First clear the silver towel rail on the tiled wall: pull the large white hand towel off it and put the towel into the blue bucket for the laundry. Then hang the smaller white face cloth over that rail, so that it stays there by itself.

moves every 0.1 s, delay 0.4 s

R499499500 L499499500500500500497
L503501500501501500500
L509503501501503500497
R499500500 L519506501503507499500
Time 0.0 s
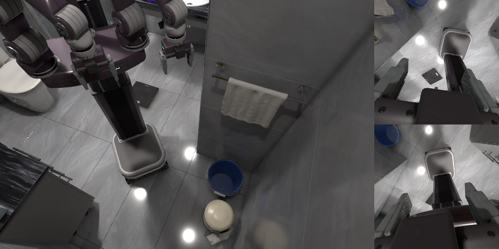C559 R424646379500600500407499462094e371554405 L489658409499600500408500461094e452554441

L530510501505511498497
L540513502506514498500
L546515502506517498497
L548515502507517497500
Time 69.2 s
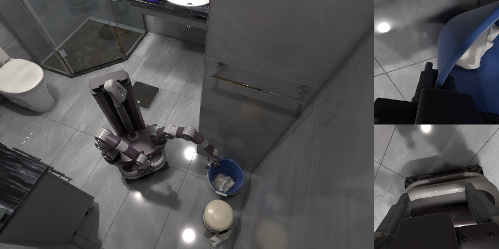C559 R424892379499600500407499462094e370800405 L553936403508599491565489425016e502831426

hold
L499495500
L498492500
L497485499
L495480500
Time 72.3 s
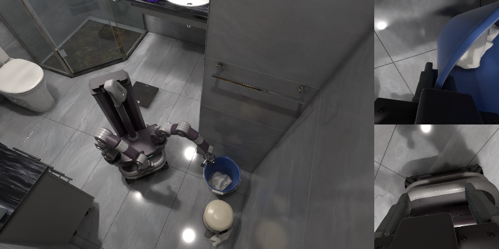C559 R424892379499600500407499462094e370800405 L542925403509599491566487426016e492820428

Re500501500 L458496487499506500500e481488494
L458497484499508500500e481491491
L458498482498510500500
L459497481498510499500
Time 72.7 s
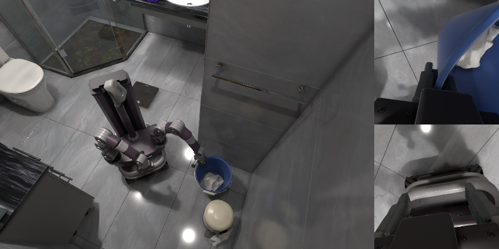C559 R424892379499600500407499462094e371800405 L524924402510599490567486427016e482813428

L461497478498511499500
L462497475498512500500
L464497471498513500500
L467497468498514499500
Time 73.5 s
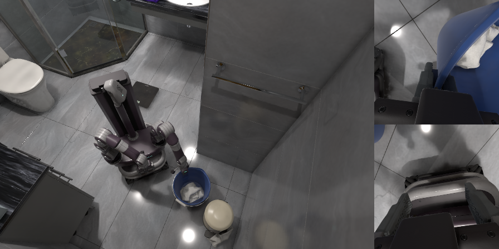C559 R424892379499600500407499462094e370800405 L490924384506599489540488409016e466808420

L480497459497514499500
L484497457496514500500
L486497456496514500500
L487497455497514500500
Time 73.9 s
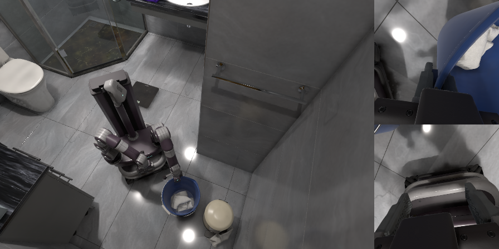C559 R424892379499600500407499462094e370800405 L478924370503599489519489402016e460809413

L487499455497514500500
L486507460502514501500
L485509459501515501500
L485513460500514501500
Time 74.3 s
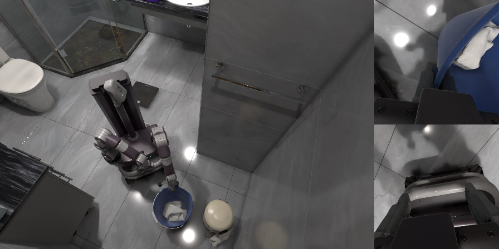C559 R424892379499600500407499462094e370800405 L471923351501599487497487401009e457814403

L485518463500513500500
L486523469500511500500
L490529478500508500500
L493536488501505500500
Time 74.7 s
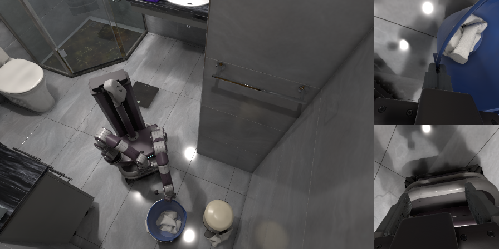C559 R424892379500600500407499462094e370800405 L465922333497599487475487404004e456821394

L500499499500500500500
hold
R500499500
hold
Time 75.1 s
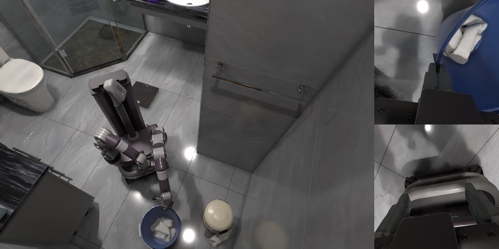C559 R424892379500600499407499462094e370800405 L461922321495599486464485408004e454829386

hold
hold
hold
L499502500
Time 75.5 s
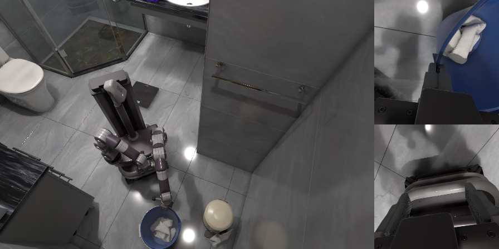C559 R424892379500600500407500462094e370800405 L461922321495599486464485408004e454829386

L498502498
L497502497
L496502496499501501500
L496502496
L496501496
L496501496
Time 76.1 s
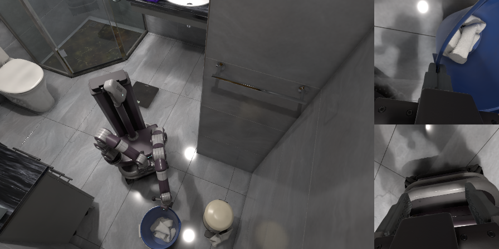C559 R424892379500600500407499462094e370800405 L461922321495599487464486408004e454829386

L496501495
L496501495499501501500
L496501496
L496501496
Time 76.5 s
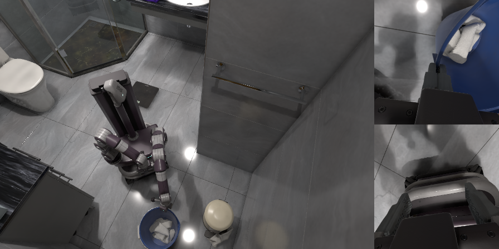C559 R424892379500600500407499462094e370800405 L459922319495599486463485408004e453830385

L496501495499500501500
L496501495
L496500495
L496500496499501501500
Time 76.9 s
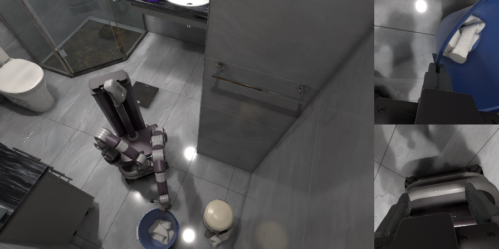C559 R424892379500600500407499462094e370800405 L458922317494599486463485408005e452831384

L496500496
L496500495
L498500497499500501500
L499500499
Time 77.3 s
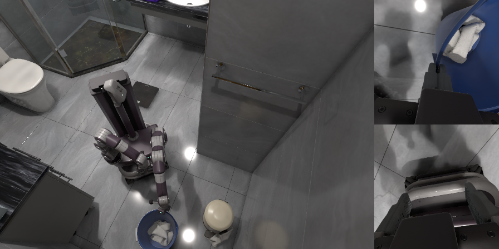C559 R424892379500600500407499462094e370800405 L456922314494599486463485408005e452833383

hold
hold
L500497500500500500500
hold
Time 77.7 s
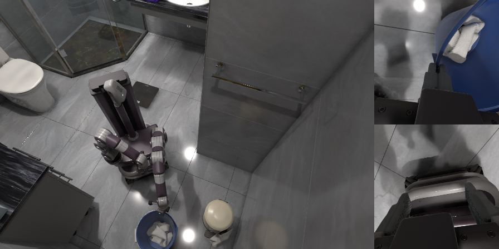C559 R424892379500600500407499462094e370800405 L455922313494599485462484409005e451834382

hold
L500498500
L500497500500500500500
hold
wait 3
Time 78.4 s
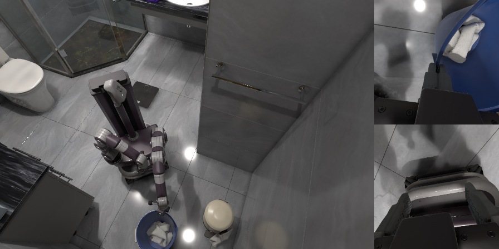C559 R424892379500600500407499462094e370800405 L455922313494599486462484409005e451834382

L500500500499500500526
hold
hold
hold
L500499501499500501509
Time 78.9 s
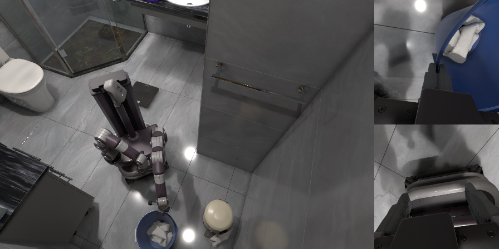C559 R424892379500600500407499462094e370800405 L455921313494599486462485409007e451834382

L499499501498500501500
L500494501497499501500
L501485501495497502500
L505479502493495502494
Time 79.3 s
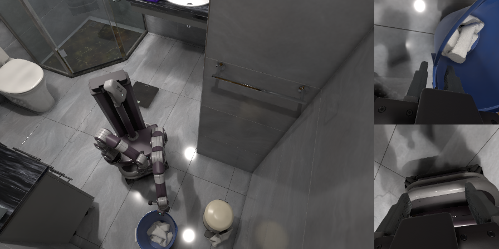C559 R424892379500600500407499462094e370800405 L455922313494599485462484409039e451834382

L510478501491493502500
L516482500490490502495
L523488498490487500500
L529493496490485499496
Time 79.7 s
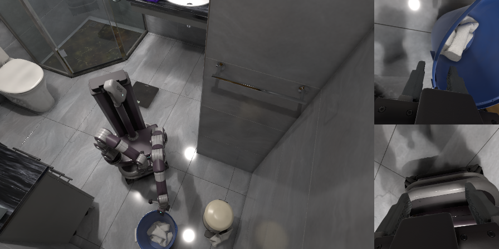C559 R424892379500600500407499462094e370800405 L456918313492597479466478409040e452830385

L531496495490485499500
L531496495490485499495
L532496495490484499500
L533499494490484498493
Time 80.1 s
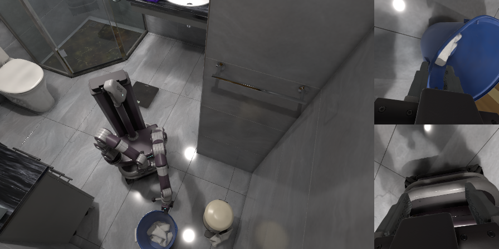C559 R424892379500600500407500462094e370800405 L464911313496593464481464409025e454823391

L535503492489485497500
L534508491490487496495
L532512490492490495500
L529515489493492494494
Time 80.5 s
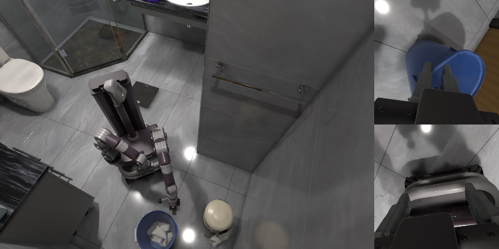C559 R424892379500600500407499462094e370800405 L478910310507587451502450413013e458822394

L530517487492492494500
L532519486492492493500
L534520487492492492500
L535522486492492491500
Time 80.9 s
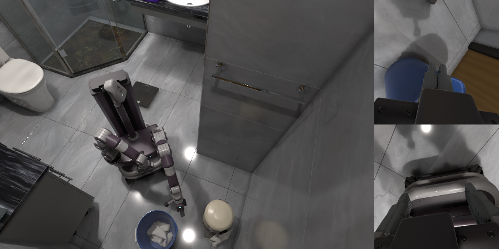C559 R424892379500600500407499462094e370800405 L492915306521579442513439422000e462826391

L537525485492491491500
Re501500500 L533526486493492491500e505564497
Re501499500 L527524487494494492500e505555494
Re501499500 L523523487495495493500e505549492
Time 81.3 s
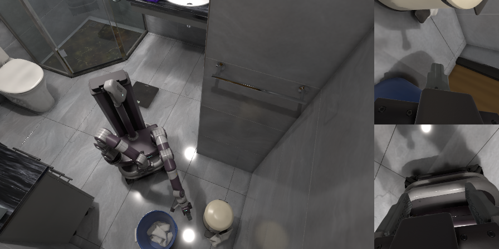C559 R424892379500600500407500462094e370800405 L506924300535569437516430431000e464844391

Re501499500 L521523488497496494500e506544490
Re501500498 L518522489498497494500e506538490
Re501500498 L516519490497497495500e505533491
L511514493498498496500
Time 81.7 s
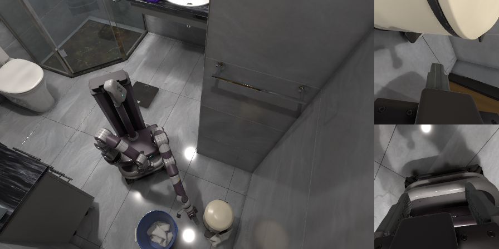C559 R424892379500600500407499462094e370800405 L519935294549559436514422439000e467870389

L507508496499499497500
L503503498499499498500
hold
L500498499
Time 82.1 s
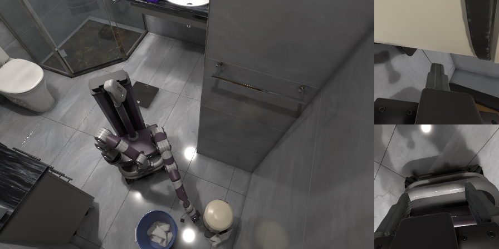C559 R424892379499600500407499462094e370800405 L527945289556554437512420442000e470885384

hold
hold
hold
hold
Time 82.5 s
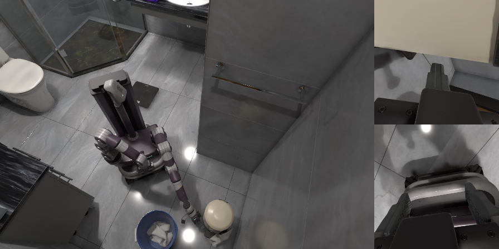C559 R424892379499600500407499462094e371800405 L528947288557553437511419442000e470890383

hold
L499499501
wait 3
L500499500
L501499501
